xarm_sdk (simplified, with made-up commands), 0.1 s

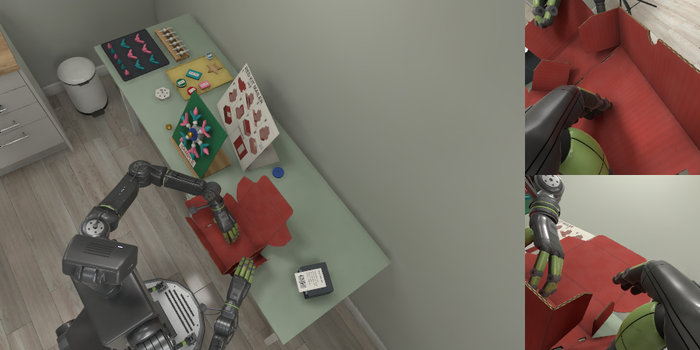R 433 -125 925, 65 47 -59, 48 35 81, 96, tips 16 -13 123, 21 106 124, 4 106 126, -13 107 122, -28 105 102. L 472 76 865, 1 -2 -100, 1 100 -2, 96, tips 15 8 123, 21 -105 125, 3 -108 125, -12 -107 122, -28 -103 103. Base. Camera 171 -390 2444, 34 33 -88, 82 -57 10
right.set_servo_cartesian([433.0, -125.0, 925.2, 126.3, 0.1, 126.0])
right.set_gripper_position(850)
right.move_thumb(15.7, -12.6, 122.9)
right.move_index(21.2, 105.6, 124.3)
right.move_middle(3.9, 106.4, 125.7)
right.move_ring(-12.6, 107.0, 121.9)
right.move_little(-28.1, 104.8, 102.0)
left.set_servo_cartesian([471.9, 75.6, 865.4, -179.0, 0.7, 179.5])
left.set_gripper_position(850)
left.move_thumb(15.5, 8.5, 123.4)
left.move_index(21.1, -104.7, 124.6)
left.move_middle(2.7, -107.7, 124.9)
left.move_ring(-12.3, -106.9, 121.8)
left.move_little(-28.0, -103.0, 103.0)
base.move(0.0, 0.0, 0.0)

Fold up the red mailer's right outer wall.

right.set_servo_cartesian([436.5, -119.6, 936.9, 126.9, 0.0, 131.0])
right.move_thumb(12.8, -7.8, 123.8)
right.move_index(21.1, 104.9, 124.5)
right.move_middle(3.9, 106.6, 125.7)
right.move_ring(-12.5, 106.3, 121.9)
right.move_little(-28.1, 104.9, 102.2)
left.set_servo_cartesian([468.2, 77.8, 855.4, -181.0, -0.2, 178.8])
left.set_gripper_position(751)
left.move_thumb(15.2, 7.0, 123.7)
left.move_index(21.3, -106.3, 124.3)
left.move_middle(6.0, -100.5, 126.3)
left.move_ring(-12.2, -106.3, 121.8)
left.move_little(-28.4, -104.1, 102.1)
base.move(-0.1, 0.0, 0.0)
